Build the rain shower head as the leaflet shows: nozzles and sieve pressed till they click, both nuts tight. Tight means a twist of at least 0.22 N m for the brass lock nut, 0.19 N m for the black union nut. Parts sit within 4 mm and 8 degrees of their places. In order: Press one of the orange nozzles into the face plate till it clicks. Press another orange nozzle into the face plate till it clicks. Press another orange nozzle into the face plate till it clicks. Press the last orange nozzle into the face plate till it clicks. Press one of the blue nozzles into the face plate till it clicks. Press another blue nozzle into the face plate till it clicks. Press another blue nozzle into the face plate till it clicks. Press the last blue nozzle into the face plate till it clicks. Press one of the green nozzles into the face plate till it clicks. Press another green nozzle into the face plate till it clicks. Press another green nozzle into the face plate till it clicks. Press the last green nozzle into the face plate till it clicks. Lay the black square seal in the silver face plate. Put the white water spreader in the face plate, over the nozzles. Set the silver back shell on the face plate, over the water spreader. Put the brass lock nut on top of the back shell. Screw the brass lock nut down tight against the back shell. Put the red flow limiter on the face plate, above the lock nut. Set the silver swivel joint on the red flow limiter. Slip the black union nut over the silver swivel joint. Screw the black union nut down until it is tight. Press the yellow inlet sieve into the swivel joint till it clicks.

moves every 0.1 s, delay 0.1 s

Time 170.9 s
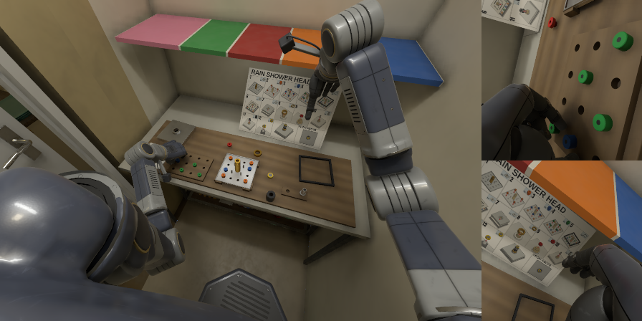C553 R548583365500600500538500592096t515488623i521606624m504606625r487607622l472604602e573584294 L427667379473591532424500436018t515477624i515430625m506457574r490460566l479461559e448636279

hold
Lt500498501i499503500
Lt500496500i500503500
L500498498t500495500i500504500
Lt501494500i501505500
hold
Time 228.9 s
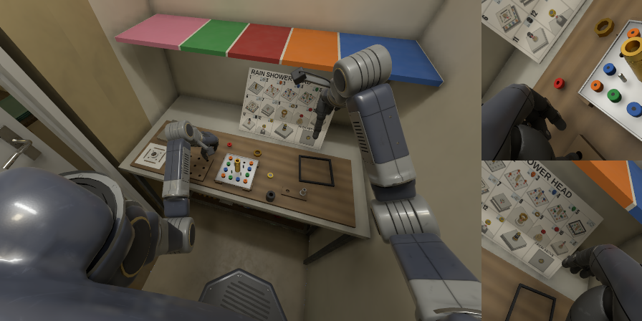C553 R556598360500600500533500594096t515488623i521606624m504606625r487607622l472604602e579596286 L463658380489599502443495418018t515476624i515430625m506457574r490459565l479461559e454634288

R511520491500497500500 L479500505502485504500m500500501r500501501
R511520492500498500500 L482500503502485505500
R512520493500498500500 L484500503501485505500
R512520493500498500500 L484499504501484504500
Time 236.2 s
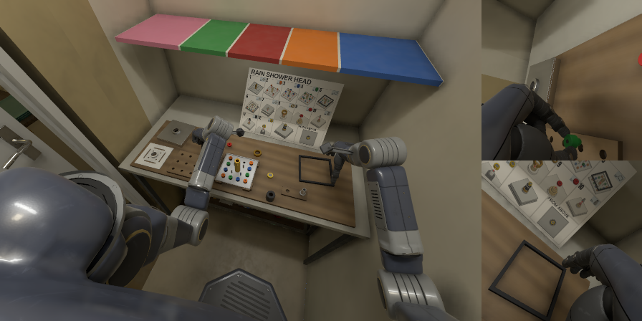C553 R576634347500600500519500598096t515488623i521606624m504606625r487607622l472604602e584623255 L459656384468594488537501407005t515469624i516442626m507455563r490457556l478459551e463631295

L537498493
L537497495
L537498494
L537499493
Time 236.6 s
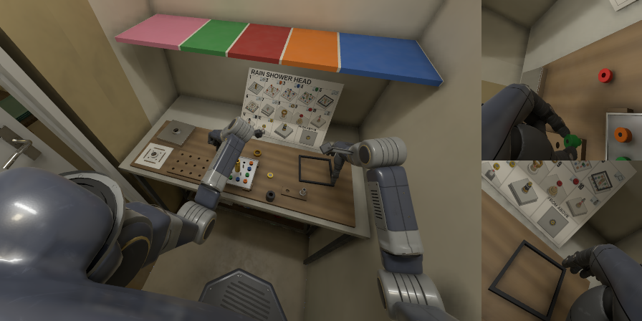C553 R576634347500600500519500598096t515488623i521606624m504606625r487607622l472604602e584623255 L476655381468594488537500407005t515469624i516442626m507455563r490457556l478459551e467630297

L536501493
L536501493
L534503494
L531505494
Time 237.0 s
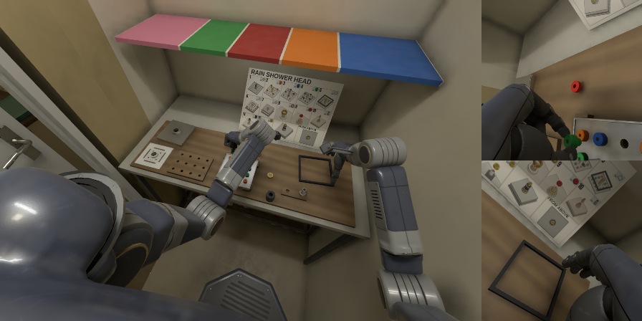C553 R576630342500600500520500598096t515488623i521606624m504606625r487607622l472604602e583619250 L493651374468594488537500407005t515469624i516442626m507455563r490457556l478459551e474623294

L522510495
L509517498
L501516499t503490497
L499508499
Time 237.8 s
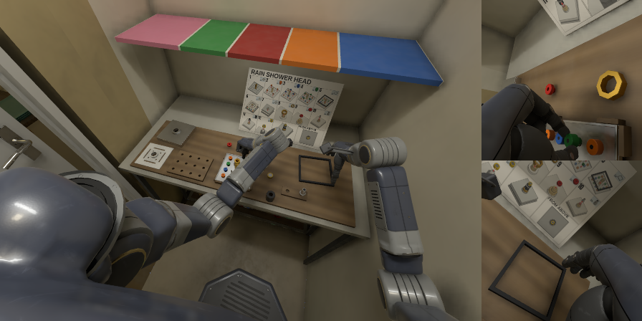C553 R577630342500600500520500598096t515488623i521606624m504606625r487607622l472604602e583619250 L503658372468594488537500407005t517468624i516442626m507455563r490457556l478459551e478621295

L498500500
hold
hold
L499499499t500490497
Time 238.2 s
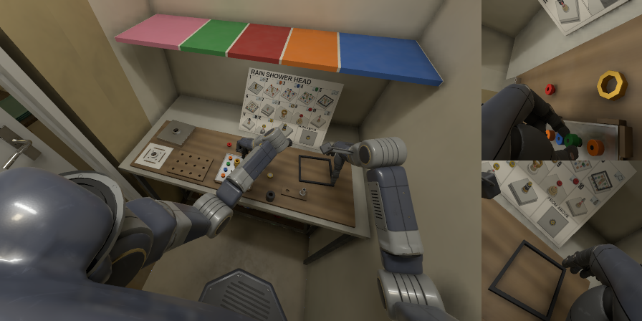C553 R576630342500600500520500598096t515488623i521606624m504606625r487607622l472604602e583619250 L502658373468594488537500407005t517468624i516442626m507455563r490457556l478459551e477621295

hold
hold
L499499498
L498499497
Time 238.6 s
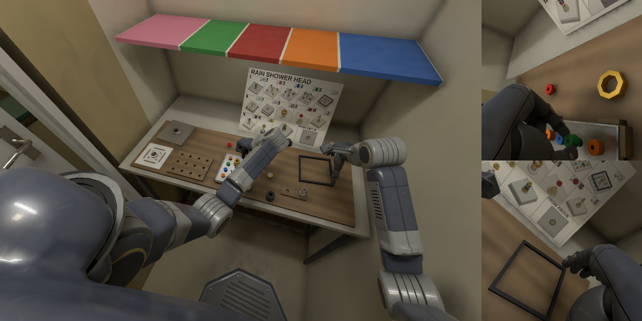C553 R576630342500600500520500598096t515488623i521606624m504606625r487607622l472604602e583619250 L502658372468594488537500407005t516468624i516442626m507455563r490457556l478459551e477621295

hold
L499499498
hold
hold
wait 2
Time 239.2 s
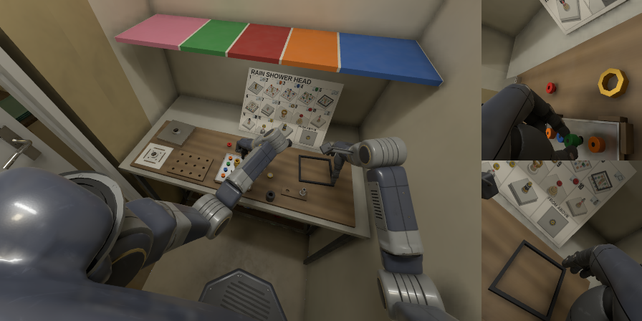C553 R576630342500600500520500598096t515488623i521606624m504606625r487607622l472604602e583619250 L502658372468594488537500407005t516468624i516442626m507455563r490457556l478459551e477622294

L499499500
L499500500
L499501500
L499502499
L499501499
L499501500
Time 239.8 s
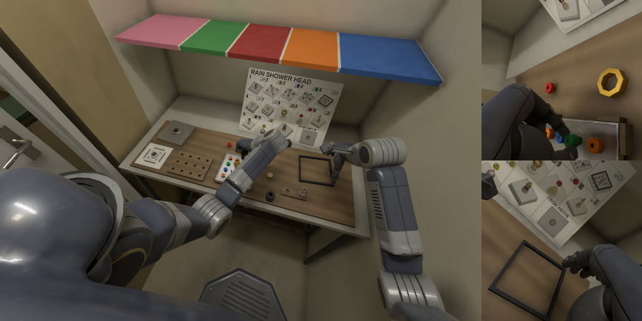C553 R576630342500600500520500598096t515488623i521606624m504606625r487607622l472604602e583619250 L502659372468594488537500407005t516468624i516442626m507455563r490457556l478459551e477622294

L499502500
hold
L499502499
L499502499
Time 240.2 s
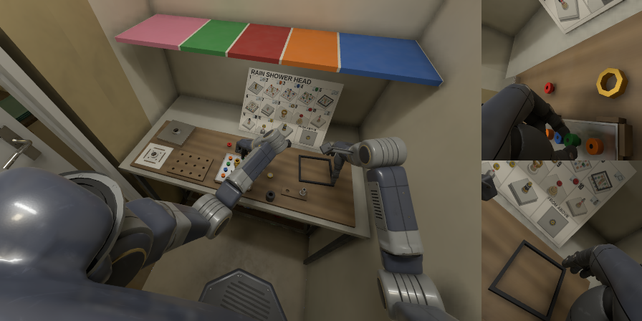C553 R576630342500600500520500598096t515488623i521606624m504606625r487607622l472604602e583619250 L502660372468594488537500407004t516468624i516442626m507455563r490457556l478459551e477622294

L499502499t500491498i501511496
L499502499
L500502499
L499499499
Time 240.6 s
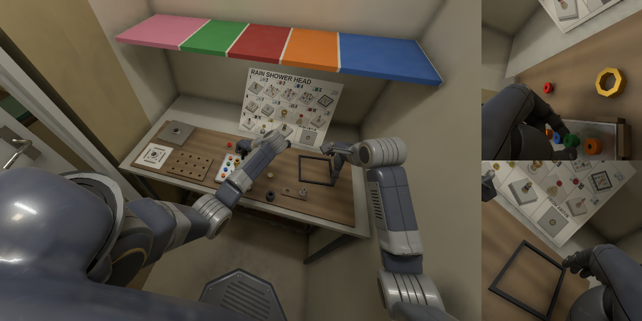C553 R576630342500600500520500598096t515488623i521606624m504606625r487607622l472604602e583619250 L502660372468594488537500407004t515469624i516443626m507455563r490457556l478459551e477622294

hold
L499499499
hold
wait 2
L500500498t502485495i502514494
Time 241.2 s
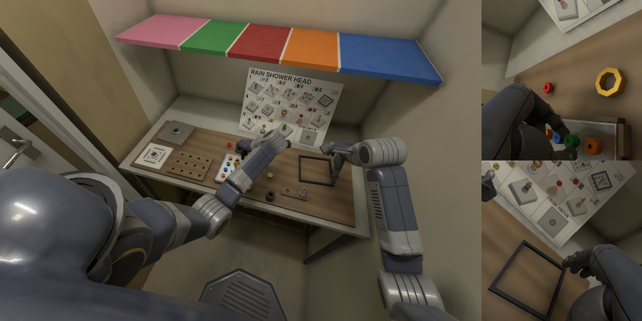C553 R576630342500600500520500598096t515488623i521606624m504606625r487607622l472604602e583619250 L501660372468594488537500407005t515469624i516443625m507455563r490457556l478459551e477622294

L500503498t503480493i503518492
L500505498i504519492
L499506498
L499506498
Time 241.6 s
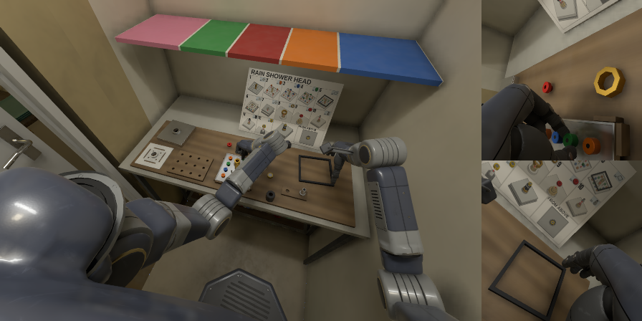C553 R576630342500600500520500598096t515488623i521606624m504606625r487607622l472604602e583619250 L502661372468594488537501407003t515467624i518442625m507455563r490457556l478459551e477622294

Li499521491
L501505497499500500500
L501506497t506482494
Lt508481493i493519491
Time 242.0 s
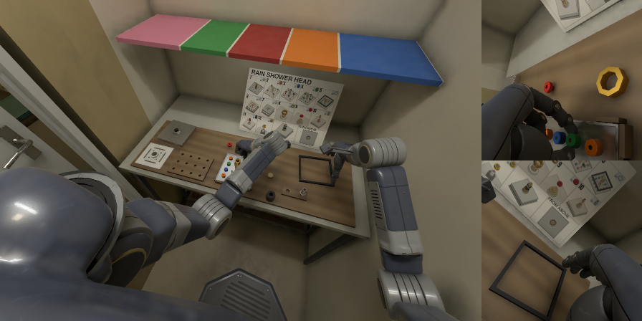C553 R577631344500600500519500598096t515488623i521606624m504606625r487607622l472604602e584620252 L501662375468594489538502407001t513467624i528446625m507455563r490457556l478459551e477623296

Lt510480493i492519491
Lt512481493i495519491
Lt511479493i503516494
hold
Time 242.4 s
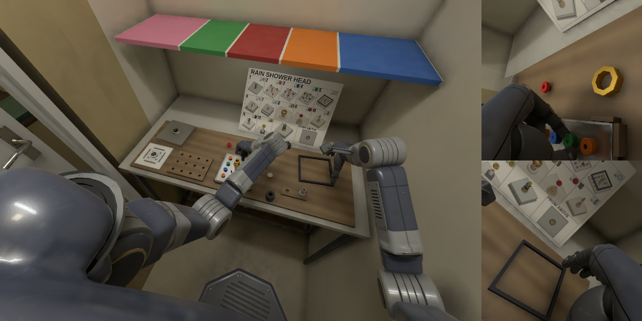C553 R576630342500600500520500598096t515488623i521606624m504606625r487607622l472604602e583619250 L501662372468594488537501407004t516469624i516443625m507455563r490457556l478459551e477622294

hold
Lt505480493i502518492
hold
hold
L500500500t502490497i500510497
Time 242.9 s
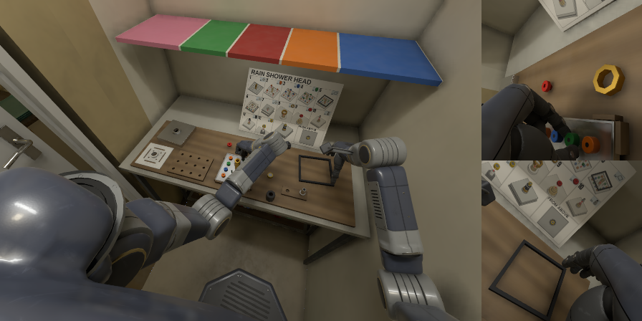C552 R581631343500600500520500598096t515488623i521606624m504606625r487607622l472604602e587620251 L505662373468594488537501407004t518468624i518443625m507455563r490457556l478459551e481623295

L501501500t501500500i500500501
L501499500t500502500i500499500
L501497499t501502500i501497500
L501494499t501503499i500497499
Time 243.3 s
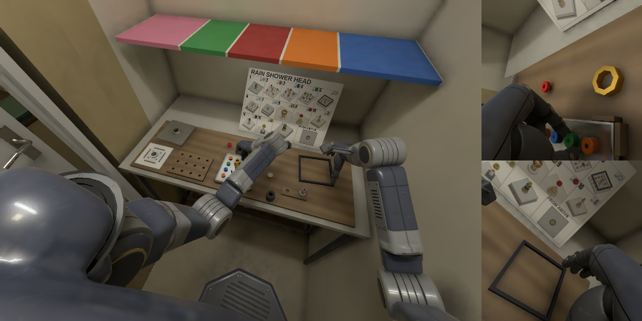C553 R577630342500600500520500598096t515488623i521606624m504606625r487607622l472604602e584619250 L502661372468594488537500407006t517470624i517442626m507455563r490457556l478459551e477622294

L500490500t500504500i500493500m500501503r500501502l500501502
L499488499t498502500i498494499m500501506r501503503l501503503
L498489499i498496500r500502506l500502505
L499493500m500500506r500501504l500501503
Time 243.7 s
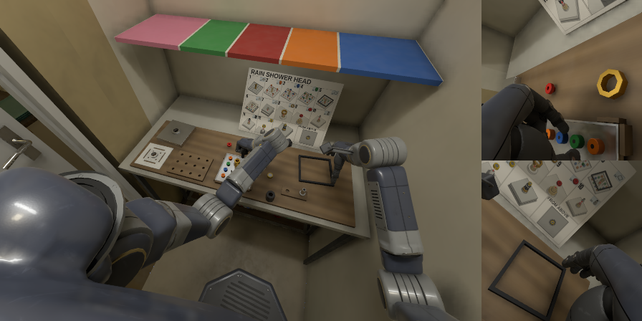C553 R576630342500600500520500598096t515488623i521606624m504606625r487607622l472604602e583619250 L502658372468594487537500407013t517474624i517435626m507456566r490459558l478460553e477621294

Lt499499500m500500505r500500503l500500502
Lm499500505r500500502l501500502
Lm499500502r500500502
Lm500500502r500500502
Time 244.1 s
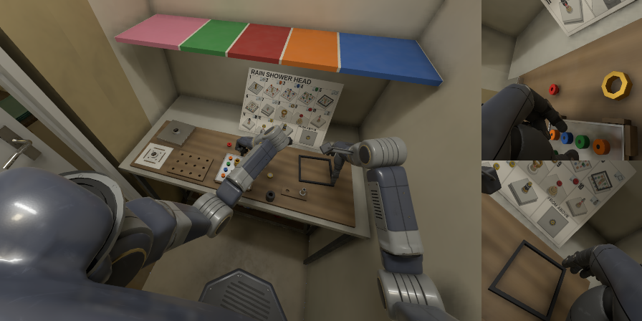C553 R576630342500600500520500598096t515488623i521606624m504606625r487607622l472604602e583619250 L502656372468594487537500407013t516473624i515433626m507456573r490460562l478461556e478621295

Ri499500500m500493500r500499500 Lm500500501r500500502l500500502
Ri497500500m500467494r500480501l501492504 Lr500500502
Ri495500500m501445473r501448487l503463506 Lr500500502
Ri495500500m502449457r502437457l507439486 Ll500500501
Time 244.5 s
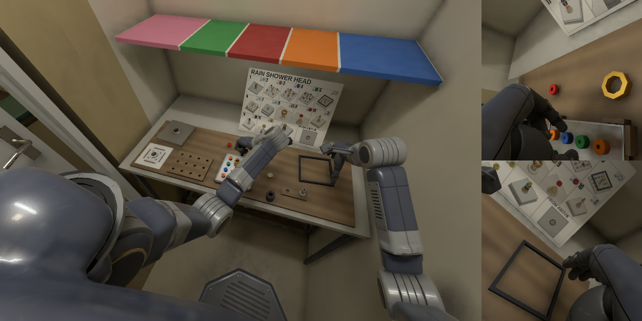C553 R576630342500600500520500598092t515488623i519606624m504584623r487594623l472599605e583619250 L502656372468594487537500407012t516473624i515433626m506457574r490460565l479461559e478621295

Rm502472461r502458447l506447460
Rm501492478r502486461l505473456
Rm500498492r501499487l501496474
Rm500500495r500500498l500500491
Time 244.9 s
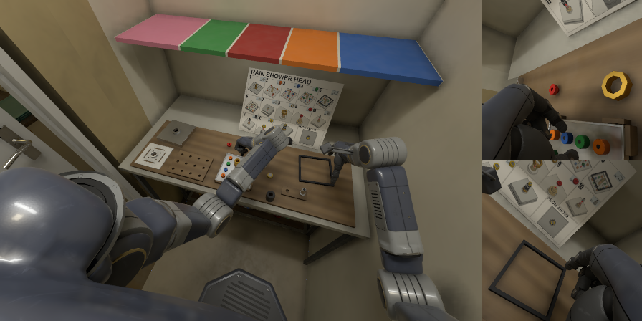C553 R576630342500600500520500598072t515488623i515605624m506544579r490540569l479538567e583619250 L502656372468594487537500407012t516473624i515433626m506457574r490460566l479461560e477621295

Rr500500498
Rr500501497l500500498 L499499499
Rr500500498l500500498
Rr500500499
Rr500500499l500500498
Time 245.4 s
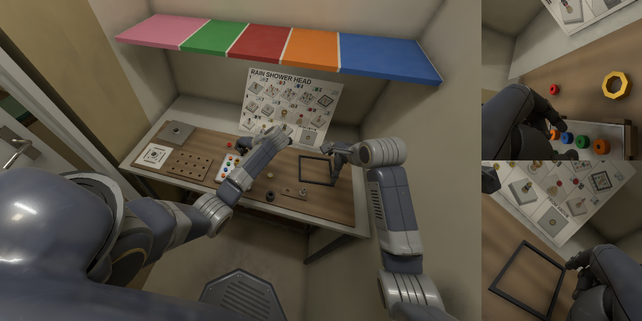C553 R576630342500600500520500598072t515488623i515605624m506544575r490540567l479538561e583619250 L502656372468594487537500407012t516473624i515433626m506457574r490460566l479461560e477621295

hold
Rl500501499
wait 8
R500501499t500507502i500487502 L500488499
R500503499t500512501i500483498 L499475500
R500505500t500511501i500485496 L497467501
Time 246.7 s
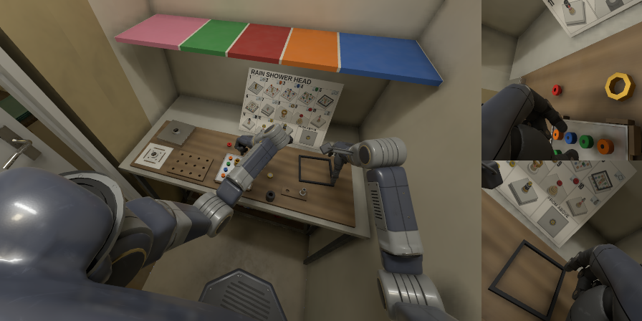C553 R577631342500600500520500598065t515491624i515598625m506544575r490540566l478539560e583619250 L502653372468594488537500407012t516473624i515433626m506457574r490460566l479461560e478621295

R500508501t500510499i500488487 L492466502
R500510502t500509494i501488485 L480471503
R500511502t500511488i501489488 L467479504
R499511502t500511484i501490495 L461486503499502499500
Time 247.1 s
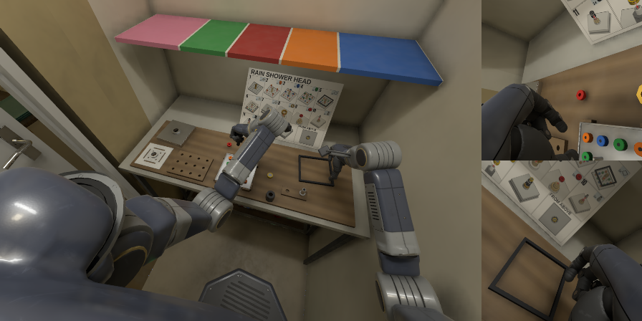C553 R577635343500600500520500598039t515506622i516578610m506544575r490540566l478539560e582620249 L496640374468594488537500407012t516473624i515433626m506457574r490460566l479461560e477619298

R498512501500499500500t501510487i501494499 L462490503500505498500
R498512502t501512493i501495500 L464493501500509497500
R499511502t501511498i501495500 L466495499499513496500
R499510501t500506500i500499500 L468496500499515495500
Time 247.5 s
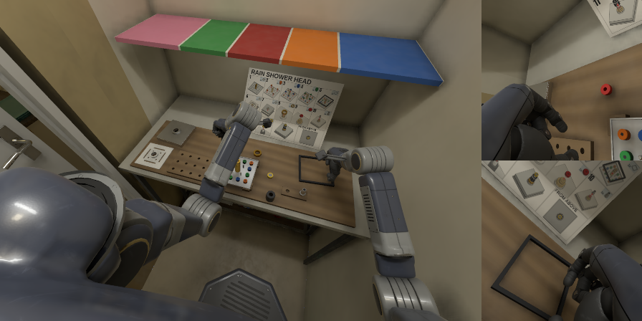C553 R576645349500600499518501598021t517521607i517570608m506544575r490540566l478539560e582625253 L479640380471595490527498404012t516473624i515433626m506457574r490460566l479461560e470627300

R499510500t500501499i500496498m500500498r500500499l501500499 L468496500500515495500
R500511502t500497500i500498500m500500499r500501500l501500500 L468497500500515495500
R501512503t500502499r500500501 L468498499499515495500
R501512502501499500500t501504500m500500501r500500501 L468499498499515494500
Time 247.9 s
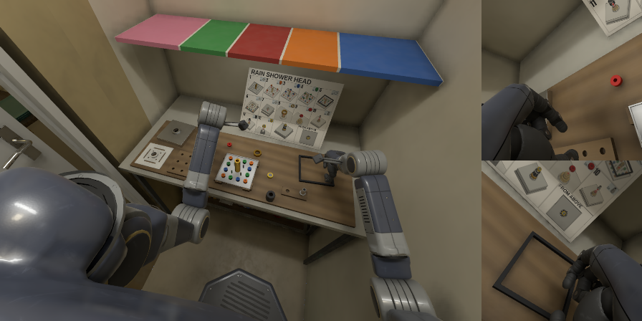C553 R576649351500600499518501598017t517523606i517566607m506544573r490540566l479539559e580626252 L465639381477597495504496400012t516473624i515433626m506457574r490460566l479461560e463631296

R500512501 L467498498499515494500
R500511501t501504499i501495498m500500499r500500499l500500499 L467497498499515495500
R500510502t501508497i502490496m500500497r500500497l500500497 L468496499500514495500
R500511501t500501500i500498500m500500501r500500499l500500499 L469497500500514495500
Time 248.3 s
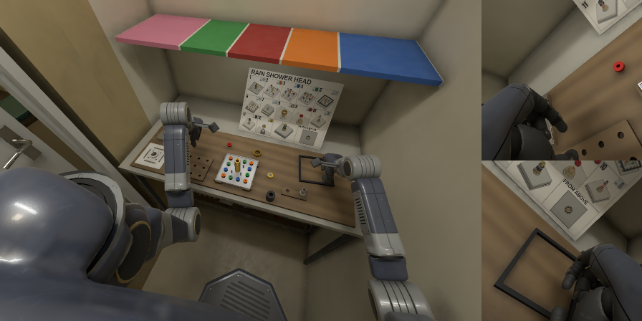C553 R577655352500600500517500598010t518529606i518564607m506544573r490540566l479539559e579627251 L451638380484599498481495402012t516473624i515433626m506457574r490460566l479461560e457632295

R501512501i499504502m500500502r500500501l500500501 L468498500499515495500
R501512500 L468498500499515494500
R500512499t500498501 L468498500499515494500
R499511499 L468497499500515495500
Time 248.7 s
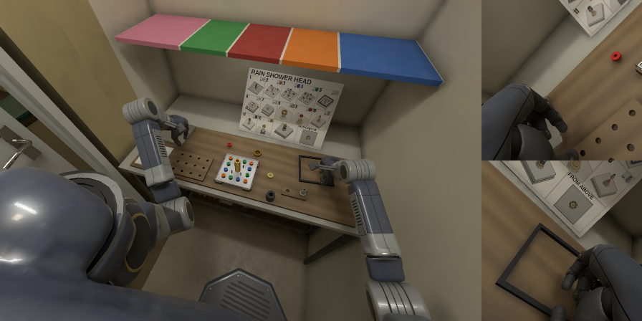C553 R577660352500600500517500598010t517529606i518565608m506543574r490540566l479539559e578628250 L439637381491600500462496408012t516473624i515433626m506457574r490460566l479461560e452629300

R499509499 L469496499500515495500
R499506499 L474497500499513496500
R500503500 L480497500499509497500
R500501500 L489498499500505498500
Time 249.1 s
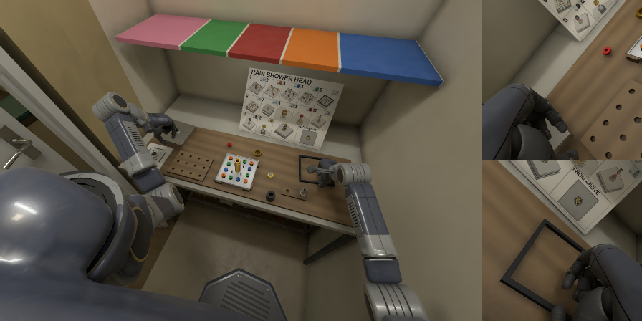C553 R577664352500600500517500598011t518528606i518565608m506543574r490540566l479539560e578628250 L425636381499600500441499419012t516473624i515433626m506457574r490460566l479461560e444624307

hold
hold
hold
hold
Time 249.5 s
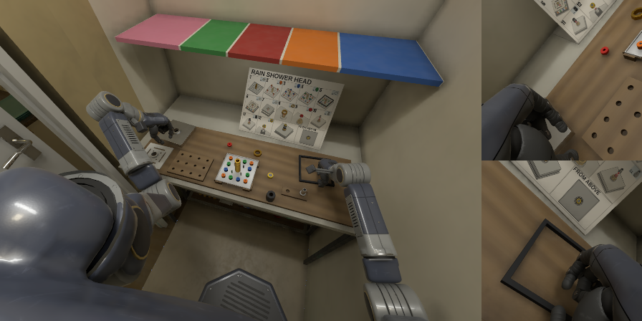C553 R577664353500600500517500598011t518528606i518565608m506543574r490540566l479539560e578628250 L423636381501600500439500421012t516473624i515433626m506457574r490460566l479461560e442623309

hold
L501500499
hold
L501499498
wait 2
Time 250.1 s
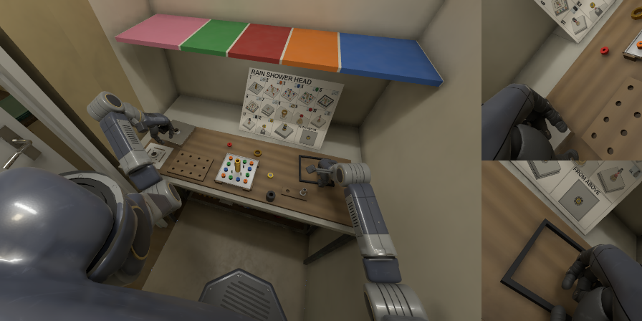C553 R577664353500600500518500598011t518528606i518565608m506543574r490540566l479539560e578628250 L424636381501600500439500421012t516473624i515433626m506457574r490460566l479461560e442623309

R501500498
R501502498
R501504498
R501505498
R501506499
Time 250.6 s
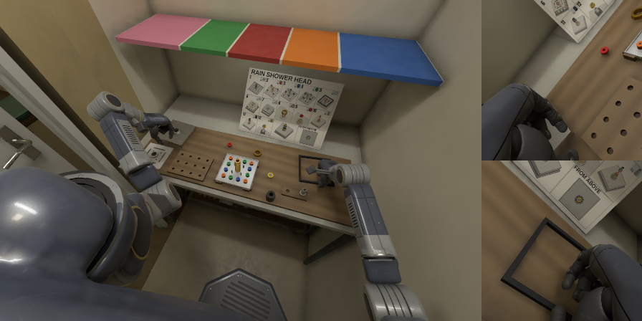C553 R577665352500600500518500598011t518528606i518565608m506543574r490540566l479539560e577629249 L424636381501600500439500421012t516473624i515433626m506457574r490460566l479461560e442623309

R501506499
R501505498
R501505498
R501505499
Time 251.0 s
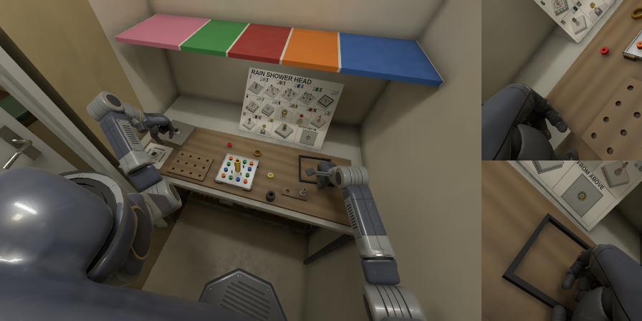C553 R577668352500600500517500598011t518528606i518565608m506543574r490540566l479539560e577629249 L424636381501600500439500421012t516473624i515433626m506457574r490460566l479461560e442623309

R500505499
R500505499
R500505499
R500505499
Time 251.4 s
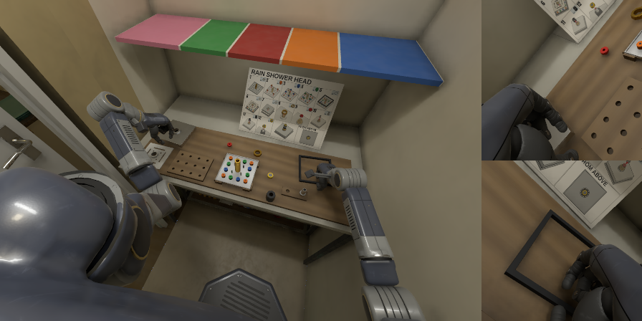C553 R577671352500600500518500598011t518528606i518565608m506543574r490540566l479539560e576629248 L424636381501600500439500421012t516473624i515433626m506457574r490460566l479461560e442623309

R500505498
R500503498
R500501499
R500501499
